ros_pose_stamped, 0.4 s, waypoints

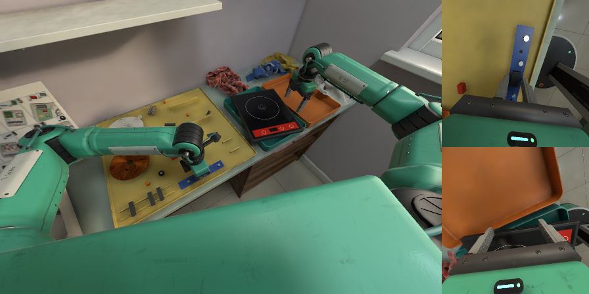R 619 -470 885, 0 0 -100, -100 -7 0, 100. L 362 22 839, -1 0 -100, -94 -34 1, 28. Base. Camera 124 -16 1358, 54 -11 -83, -20 -98 0
right_pose: {position: {x: 0.6186, y: -0.4699, z: 0.8848}, orientation: {x: -0.731, y: 0.682, z: 0.001, w: 0.002}}
right_gripper: {position: 0.1000}
left_pose: {position: {x: 0.3620, y: 0.0223, z: 0.8391}, orientation: {x: 0.818, y: -0.575, z: -0.004, w: 0.001}}
left_gripper: {position: 0.0280}
base: {forward: 0.0000, left: 0.0000, turn_left: 0.000}

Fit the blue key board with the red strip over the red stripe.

right_pose: {position: {x: 0.6187, y: -0.4699, z: 0.8847}, orientation: {x: -0.731, y: 0.682, z: 0.001, w: 0.002}}
left_pose: {position: {x: 0.3627, y: 0.0227, z: 0.8299}, orientation: {x: 0.819, y: -0.574, z: -0.004, w: 0.001}}
base: {forward: -0.0001, left: 0.0001, turn_left: 0.000}
